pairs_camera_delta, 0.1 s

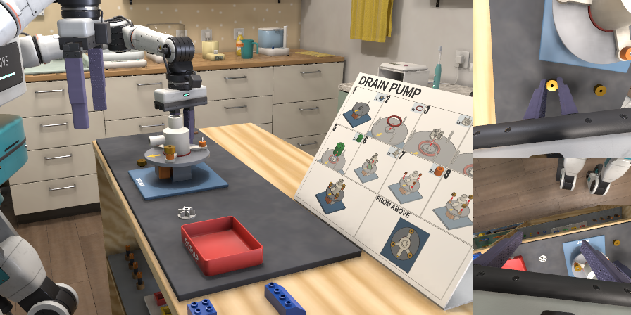R -266 -83 873, 0 95 32, -4 -32 95, 128. L -138 -17 1240, 1 95 32, -77 21 -61, 22. Camera 416, 0 -95 -32

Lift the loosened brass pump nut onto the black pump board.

L: position x=+0 y=+9 z=+3 rotation rx=+0.0 ry=+2.0 rz=+0.7 grip=-22
